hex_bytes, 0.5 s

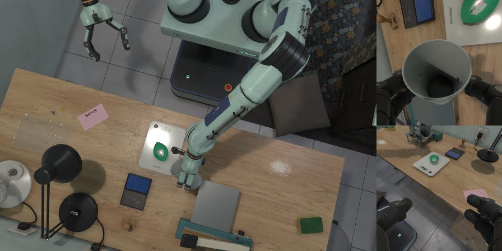R -298 1059 434, 24 67 -70, -95 0 -33, 99, tips 0 -62 177, 15 60 178, -15 60 178. L 3 1155 -51, -15 87 -46, 28 48 83, 66, tips 0 45 177, 15 -43 178, -15 -43 178. Camera 1292, 1 99 13, 100 -1 0

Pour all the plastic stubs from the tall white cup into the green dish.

800800800800800800593800800800800800800800800800AEC82F92B9826E7C1FA9A800800800800800800800800800
